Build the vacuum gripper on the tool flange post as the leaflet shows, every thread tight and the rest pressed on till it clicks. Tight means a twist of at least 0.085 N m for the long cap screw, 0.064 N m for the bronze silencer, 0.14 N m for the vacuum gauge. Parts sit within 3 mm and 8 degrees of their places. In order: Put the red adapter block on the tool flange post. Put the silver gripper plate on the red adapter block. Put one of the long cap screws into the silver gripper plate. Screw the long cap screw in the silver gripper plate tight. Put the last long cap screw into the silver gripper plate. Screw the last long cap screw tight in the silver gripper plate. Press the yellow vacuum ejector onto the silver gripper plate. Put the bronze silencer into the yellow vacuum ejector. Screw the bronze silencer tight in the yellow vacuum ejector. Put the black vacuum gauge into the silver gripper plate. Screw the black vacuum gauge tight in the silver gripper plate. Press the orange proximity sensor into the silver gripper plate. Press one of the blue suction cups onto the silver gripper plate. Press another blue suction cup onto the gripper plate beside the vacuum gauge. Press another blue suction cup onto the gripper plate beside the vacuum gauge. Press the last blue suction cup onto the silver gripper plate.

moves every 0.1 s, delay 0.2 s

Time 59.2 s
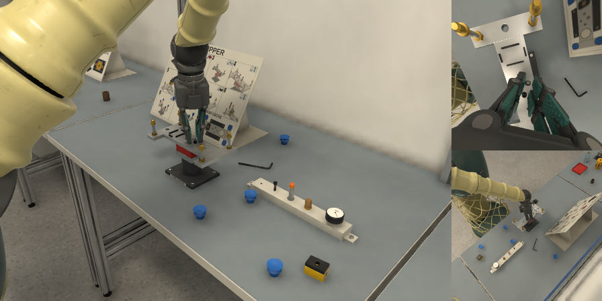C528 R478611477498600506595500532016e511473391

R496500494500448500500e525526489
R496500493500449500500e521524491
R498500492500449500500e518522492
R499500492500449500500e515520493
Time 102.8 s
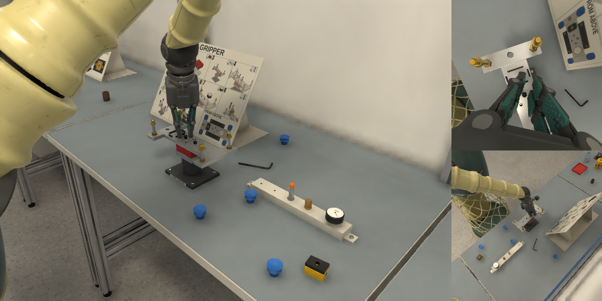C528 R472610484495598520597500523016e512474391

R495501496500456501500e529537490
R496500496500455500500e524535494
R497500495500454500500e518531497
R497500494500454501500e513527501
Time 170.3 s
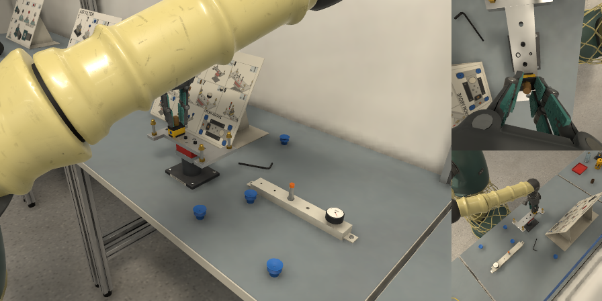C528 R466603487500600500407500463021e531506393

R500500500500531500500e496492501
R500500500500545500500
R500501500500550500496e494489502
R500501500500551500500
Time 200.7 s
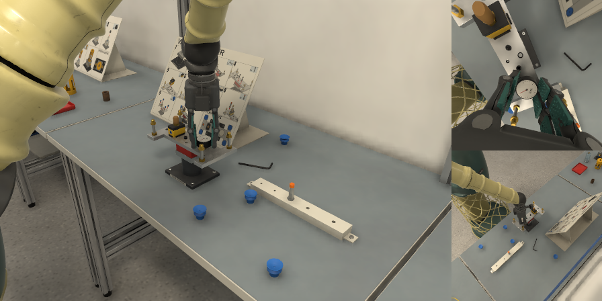C528 R486609467500600500600500493037e504463387

R500500500500555499500e459484519
R500500500499554499500
R500501500499554500500
R500501500499555499500
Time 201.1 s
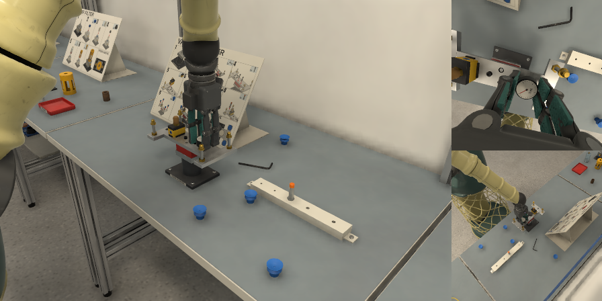C528 R486609467500600501560501420037e487455395

R500501500499555499500e459493520
R500501500499554499500
R500501500499554499500
R500501500499554499500e462500519
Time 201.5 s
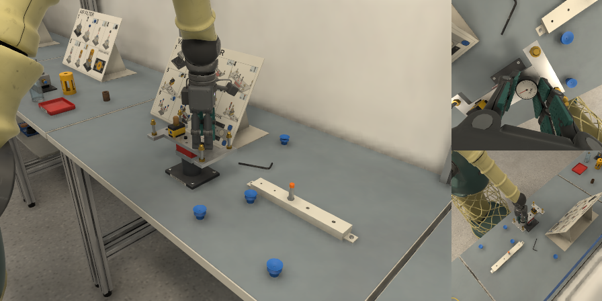C528 R486609467499600500480500402037e470451403

R500501500499554499500
R500501500499553500500
R500500500500551500500
R500500500500542499500
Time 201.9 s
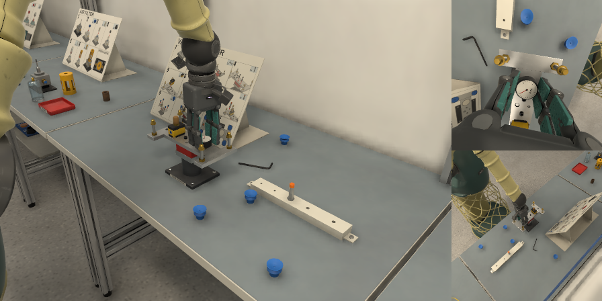C528 R486609467500600500414500450037e454450411

R500500500499528499500e478505511
R500500500499515499500
R500500500500506500500
hold
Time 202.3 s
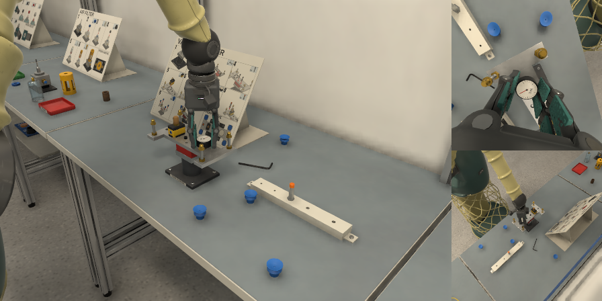C528 R486609467500600500400500503037e441452416

hold
R500500500500499500515
R500499500500498500511
R500499500500492500500
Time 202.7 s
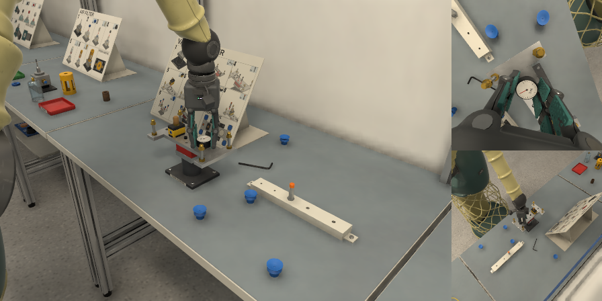C528 R486609467500600500400500505037e440452417

R499499500500483500500
R499500500500469500500
R500500500500456500500
R500500500500448500500e535496484
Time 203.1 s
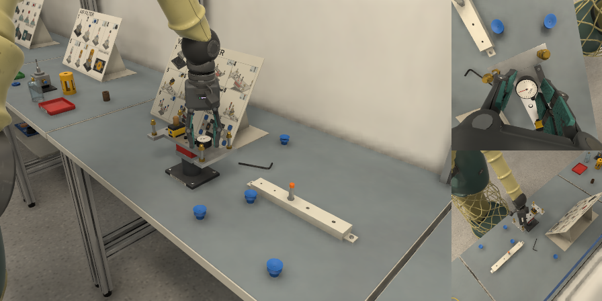C528 R486609467500600500401500485048e442451416

R500500500500446500500
R500500500500446500500
R499500501500446500500e539501482
R499500501500446500500
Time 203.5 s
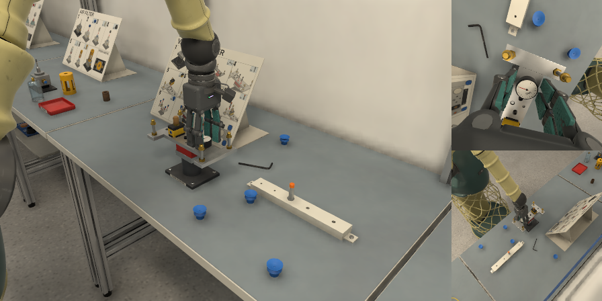C528 R486609467500600500441500419048e456450409

R500500500500446501500
R500500500500445501500
R500500500500445500500
R500500499500446500500e539511481
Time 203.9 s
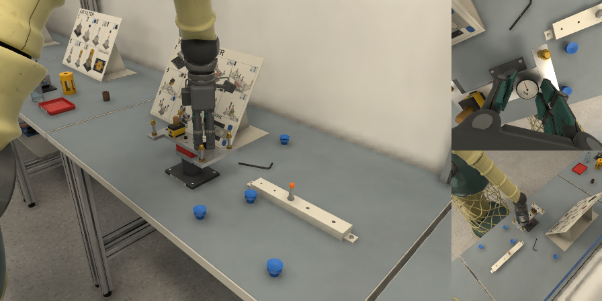C528 R486609467500600500522500402048e473451402

R500500499500446500500
R500500500500446500500e541517481
R500500500500446500500
R500500500500446500500
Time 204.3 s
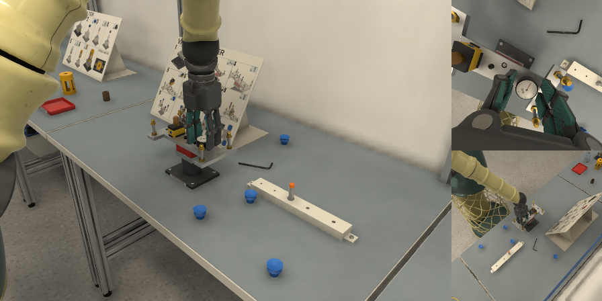C528 R486609467500600500588500452048e490456394

R499500500500446500500
R499499500500446500500e536524483
R500500499500446501500
R501501500500445501500
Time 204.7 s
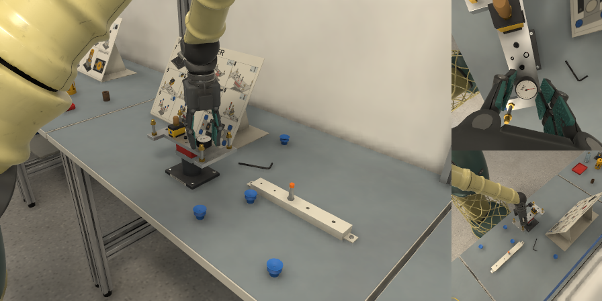C528 R486609467500600500594500534048e506465386

R500501501500445500500e526524488
R498500501500447500500
R498499500500448500500e520521490
R499500500500448500500
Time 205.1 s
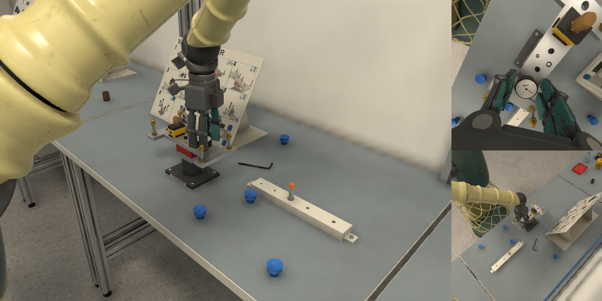C528 R486609467500600500537500593048e520476380

R500500500500448500500
R500500500500448500500e516520491
R499500500500448500500
R500501499500448501500
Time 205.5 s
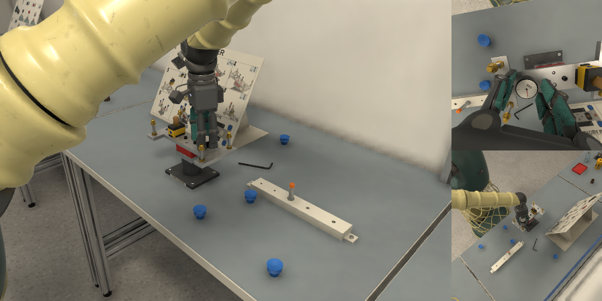C528 R486609467500600500459500591048e528484376

R500500500500448501500e512517494
R499500500500448500500
R499500500500449500500e510515496
R499500500500459500500
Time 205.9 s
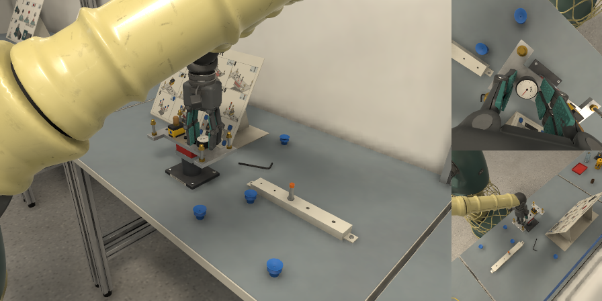C528 R486609467500600500406500533048e534493373

R500500501500473500500
R499500500500485500500
R499499500500494500500
hold
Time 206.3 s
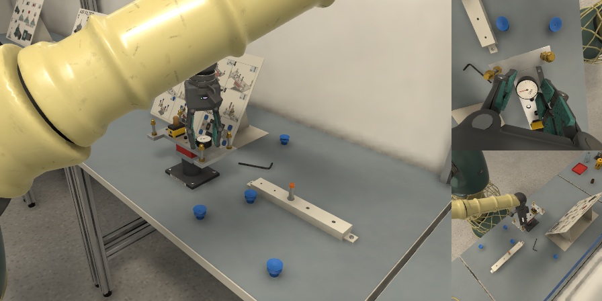C528 R486609467500600500402500479048e536497372

hold
hold
R500499500500500500486
R499499500500502500500
R499500499500508500500e500501499
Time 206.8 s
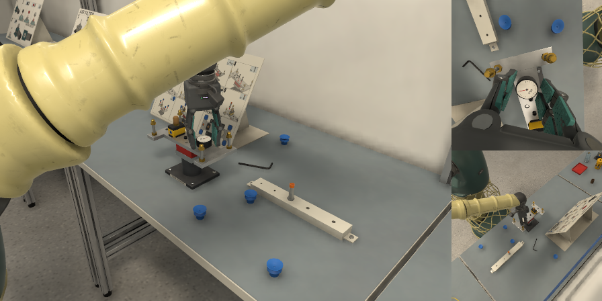C528 R486609467500600500403500477048e537497372

R499500500500517500500
R499500500500531500494
R499501500500544500500e494489503
R499501500500550500500
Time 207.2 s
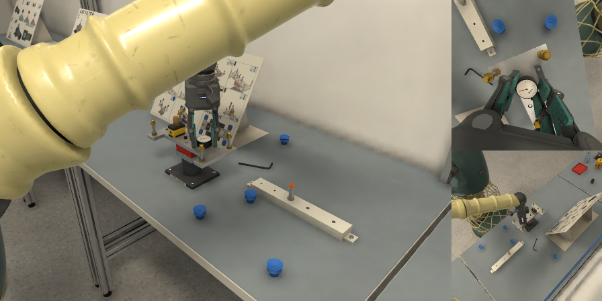C528 R486609467500600500400500496037e536497372

R500501499500552500500e491486504
R499501499500552500500
R499502500500552500500e489485506
R499502500500552500500
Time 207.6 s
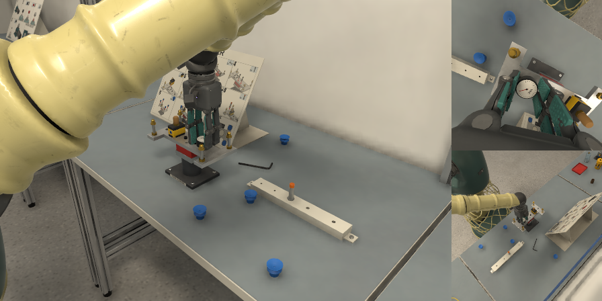C528 R486609467500600500426500567037e533491374

R499502500500552500500e486482508
R499502500500552500500
R499502500500553500500e482481509
R499502500499553500500
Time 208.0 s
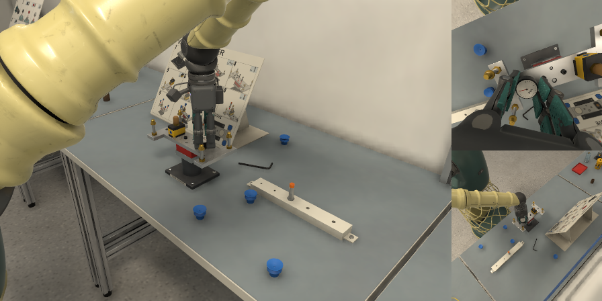C528 R486609467500600500497500600037e527483376

R499502500499554500500e478478512
R499502500499555500500
R499502500499555500500e471476515
R499502500499555499500e469477516
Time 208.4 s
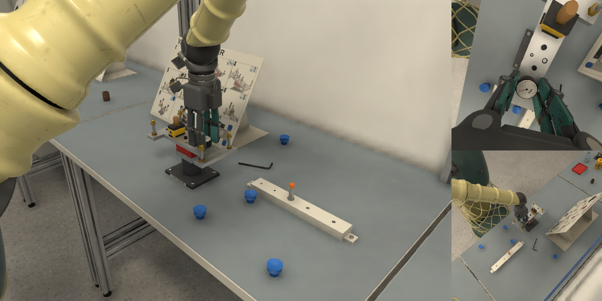C528 R486609467499600500571500570037e518474380

R499502500499555499500
R499502500500554500500
R499502500500554500500
R499502500499555500500e461482520
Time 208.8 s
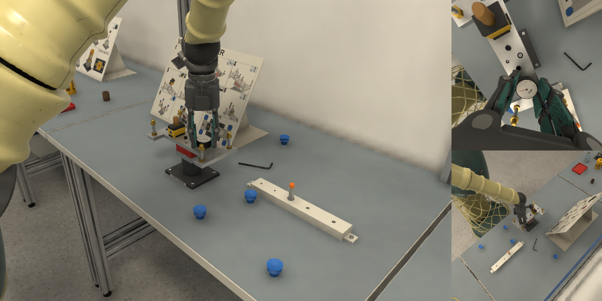C528 R486609467500600500600500493037e505464387

R499502500499555500500
R499502500499555499500e460486520
R499502500499555499500
R499502500499555500500
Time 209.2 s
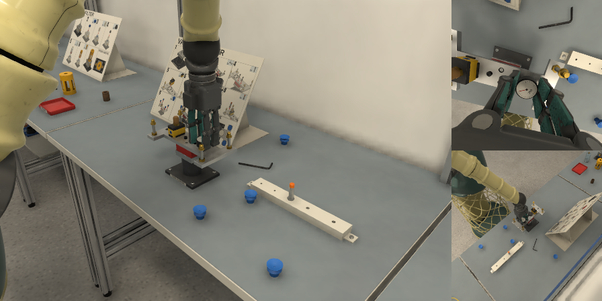C528 R486609467499600500561501420037e488455394

R499502500499555500500
R499502499499555499500
R499502500499554499500e460497520
R499502500499554499500
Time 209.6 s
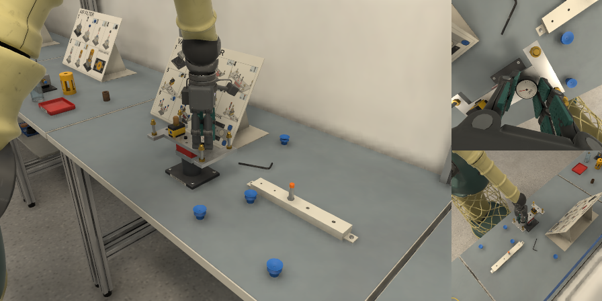C528 R486609467499600500480500402037e472451402

R500501500499555500500
R500501500500554500500e464502518
R499501500500552499506
R499501500500544499504e469505515
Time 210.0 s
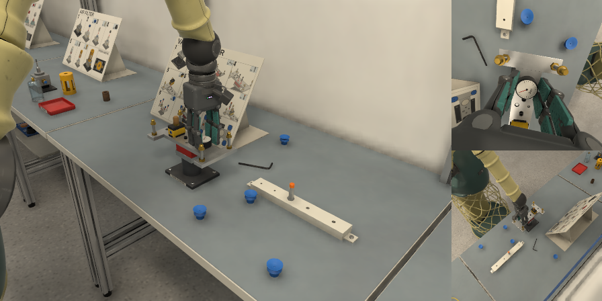C528 R486609467499600500414499448038e455450410

R499501500500530499500
R500501499500516500500
R500501500500506500500
hold
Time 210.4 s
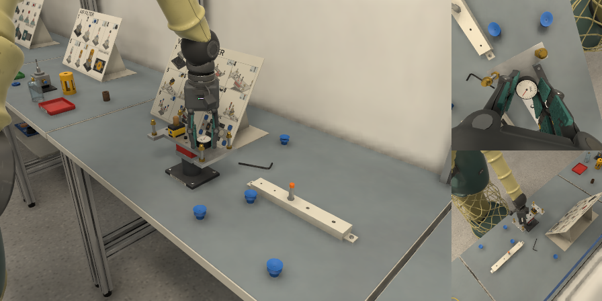C528 R486609467500600500400500502038e443452416

R500501500500501500500
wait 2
R500501500500501500514
R500501500500501500511
hold
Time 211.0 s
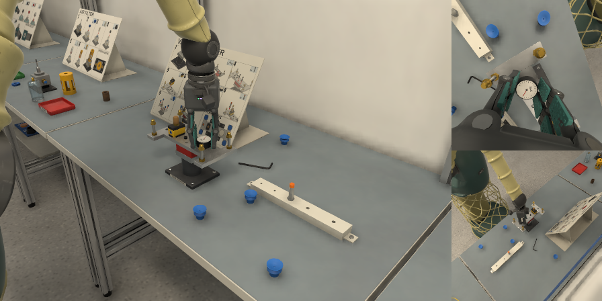C528 R486609467500600500400500504038e442452416

hold
R499498500
R499495500
R500490500500499500500
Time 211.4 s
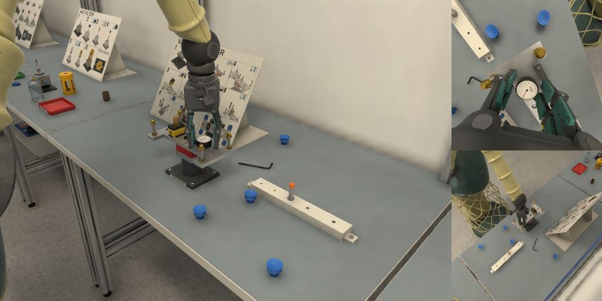C528 R486610467500600500400500505049e442452416

R502482499500496500500
R507477497500491500500
R519480492500481500500
R531485488500471500500
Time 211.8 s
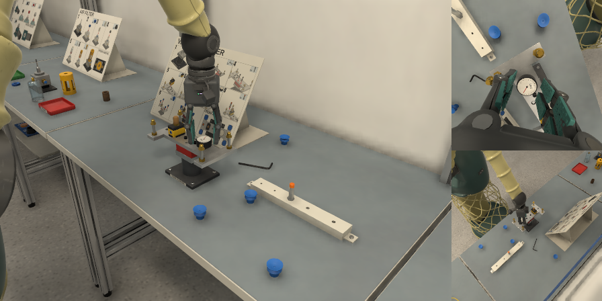C528 R486605467500600500400500502049e440449414

R539492484500461501500e553493470
R541496482500455500500e561496466
R540498482500452500500
R538500484500450500500
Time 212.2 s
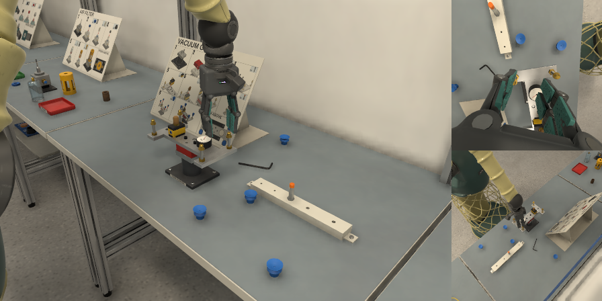C528 R498598462500600500408500460049e455445403

R536504485500450499500
R536507484500451499500e554513466
R536509483499451499500e555518464
R537512483500452500500e553522466
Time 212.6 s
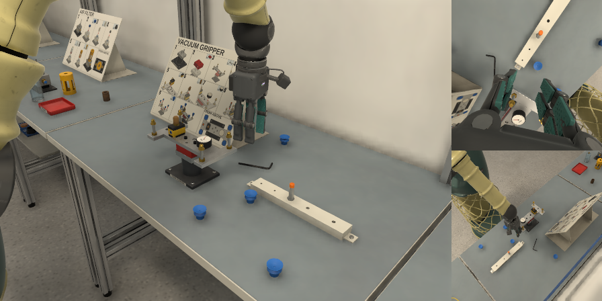C528 R516598454500600500461500408049e481447387

R536515485500456500500e548524469
R532518487500461499500e543526474
R525521490500468499500
R518522492500475499500
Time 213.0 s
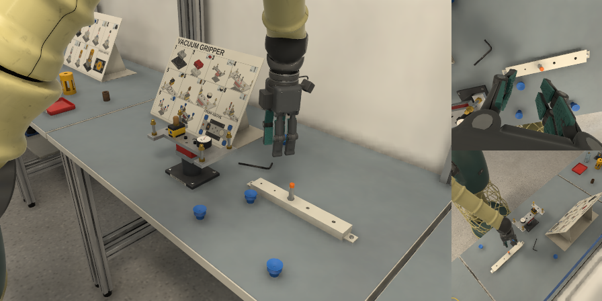C528 R532604447499600500533500405049e505456371

R510521495500483499500
R504518497500489500500
R501512499500495500500
R500507500
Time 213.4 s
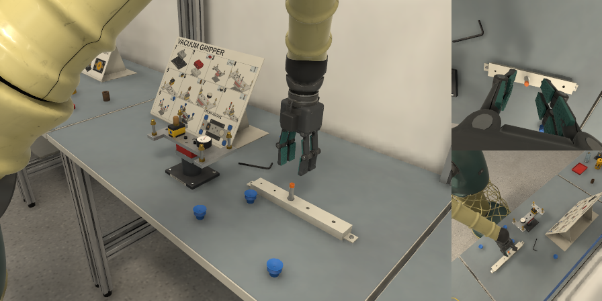C528 R541613443500600500567500426049e518466366

hold
R498500500
hold
hold
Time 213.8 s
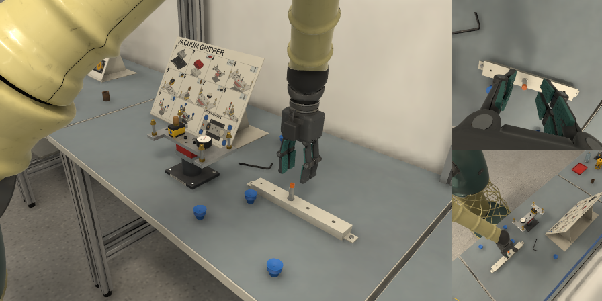C528 R542617443500600500570500429049e519469367

hold
R499502500500499500481
R499506500
R499512501
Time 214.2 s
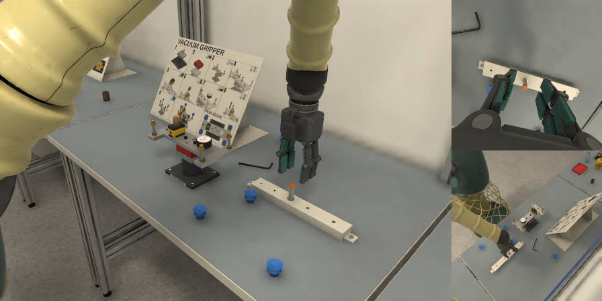C528 R542617443500600500570500429049e519468367

R500517501e505510508
R500517500e505510507
R500513500e503507506
R499508500e502505505
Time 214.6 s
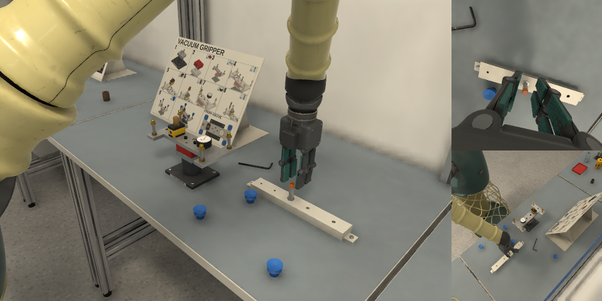C528 R541623443500600500571500429030e521471370

R498504500
R499502500
hold
R499500500
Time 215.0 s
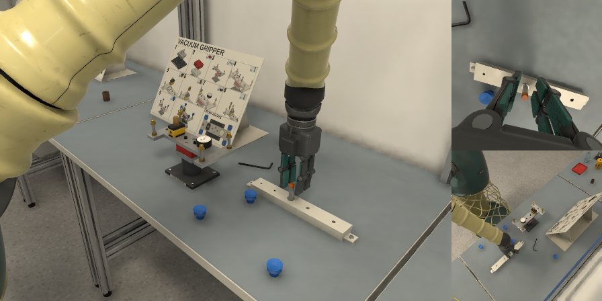C528 R541627443500600500571500429030e522474372

hold
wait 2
R500500500500500500470
hold
hold
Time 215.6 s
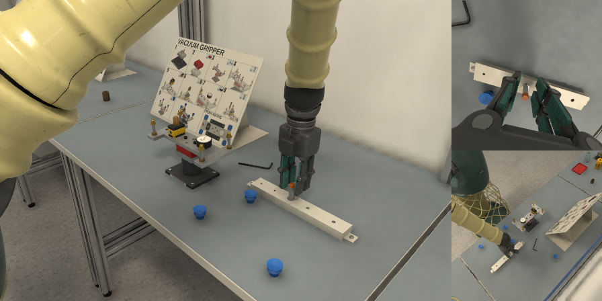C528 R541627443500600500571500429030e522474373

hold
hold
hold
R499497500
R499493500
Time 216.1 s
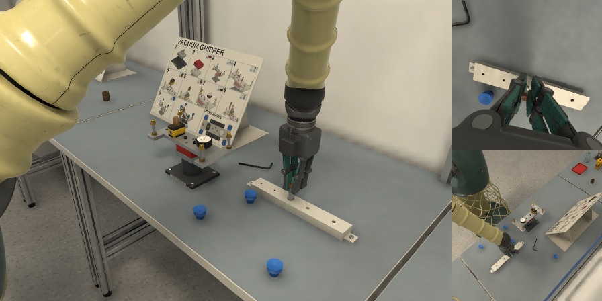C528 R541627443500600500571500429011e522474373

R498487501500499500500
R497480502500498500500
R493472504500496500500
R486465508500493500500e492484485
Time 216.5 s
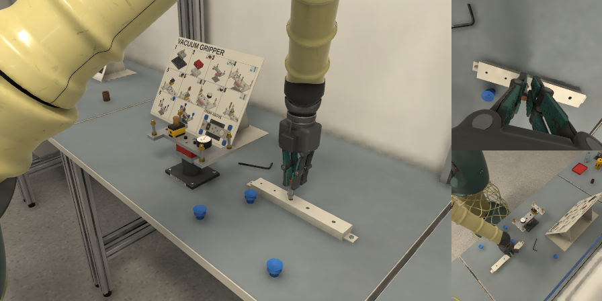C528 R541623443500600500572500430011e521472371

R478461514500490500500e490483488
R471461519500487500500e487483494
R465463524499484500500e486485498
R460465526499483500500e487488501
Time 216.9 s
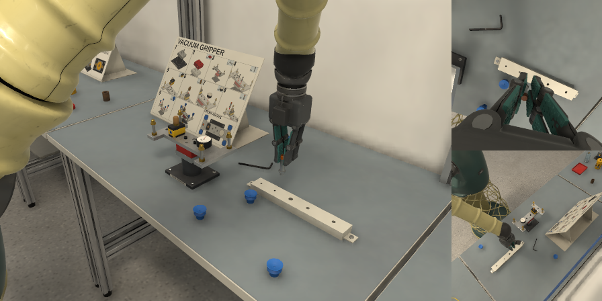C528 R534607448500600501580500440011e517465366

R458467527500481501500
R457470528500480501500
R455474529500479501500
R454478531500479501500e491498515
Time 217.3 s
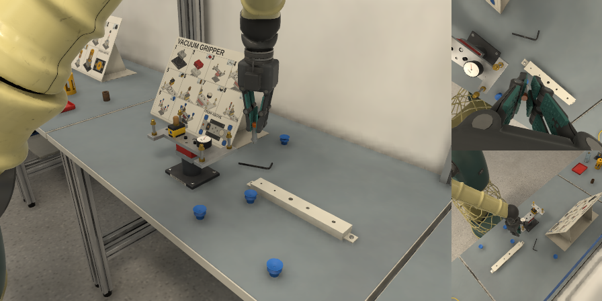C528 R516592459500600500593500464011e510459366

R454481531500479500500e492500518
R453484531500479500500e490501521
R451488531501479501500e489502525
R449492533501480501500e488504529
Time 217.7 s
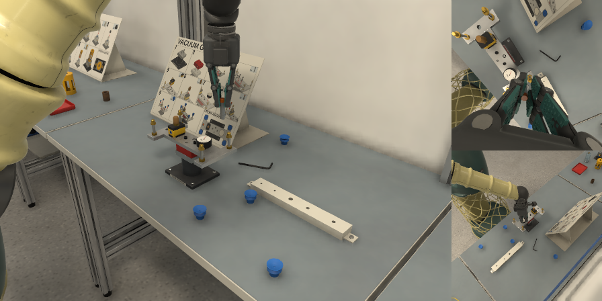C528 R496583473501600499600499496011e505457373

R450498534500481501500e487507534
R451506534500482501500e485511538
R455515531501484501500e486513538
R462523524501486500500e488516535
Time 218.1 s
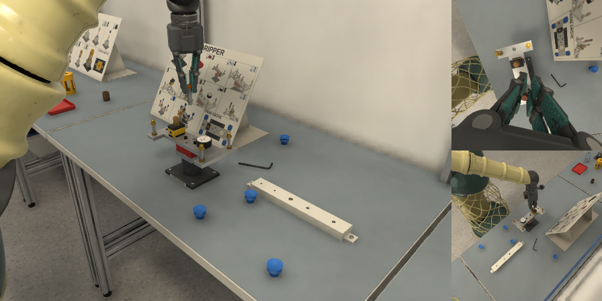C528 R473580487500600500596500527011e499458387

R473529517501489500500e492517530
R484532511501492501500
R492530506501494501500
R497526503500496500500
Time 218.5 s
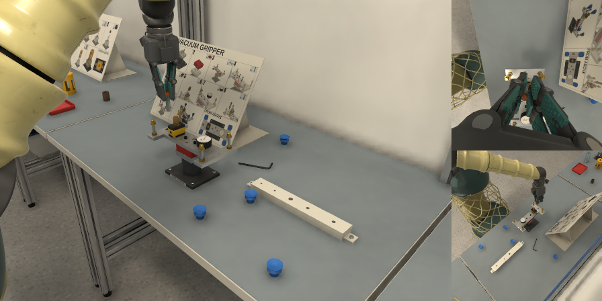C528 R458591497500600500589500545011e493465403

R499519500500498500500
R500511500
R500506499
hold
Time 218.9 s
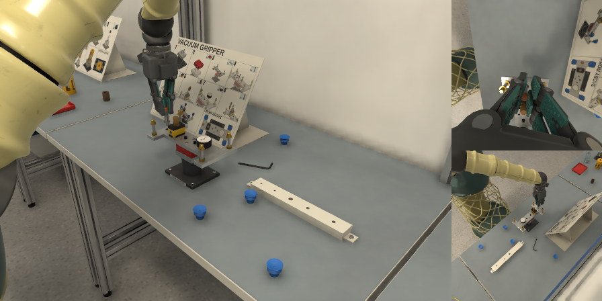C528 R457601498500600500587500550011e492470409

hold
hold
hold
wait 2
R499501501
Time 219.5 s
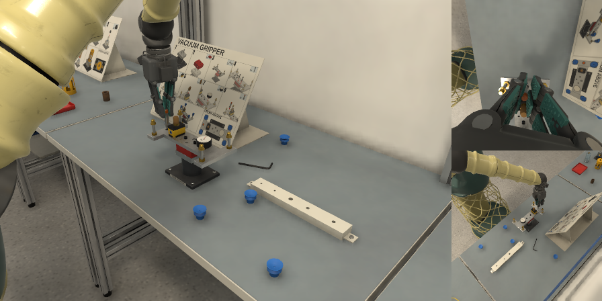C528 R457602498500600500587500550011e492471410

R499502501
R500503500
R500504500
R500505500
R500504500
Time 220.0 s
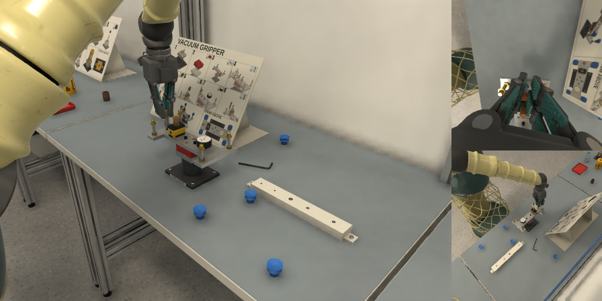C528 R457603498500600500587500550011e492471411

R499503500
hold
hold
hold
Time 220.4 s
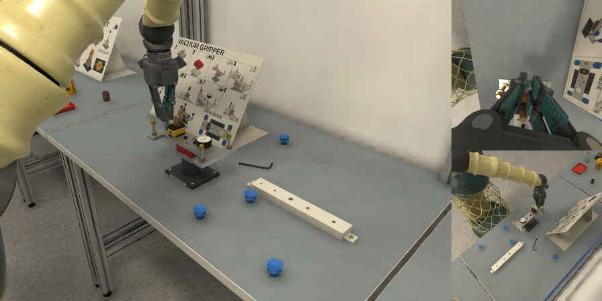C528 R457605498500600500587500550011e492472412

hold
R500502500
R500504500
R499504500
hold
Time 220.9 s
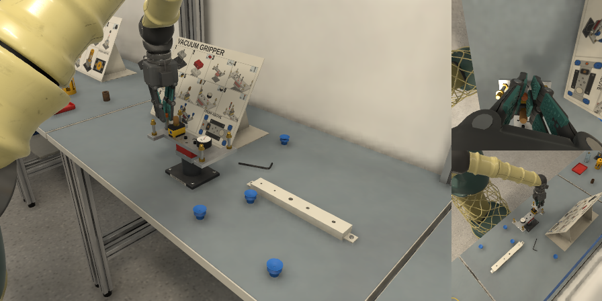C528 R457606498500600500587500550011e492472412

hold
R499500500
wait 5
R499500500500500500521
hold
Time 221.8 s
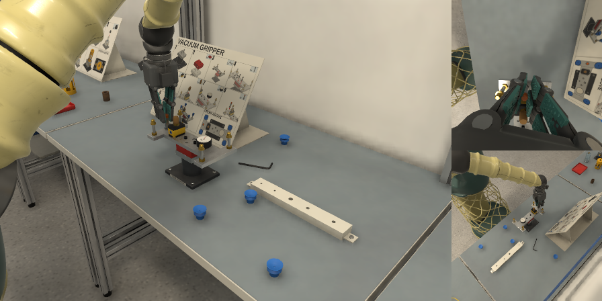C528 R457606498500600500587500550011e492472412

hold
hold
R500497500
R500493500e504499496
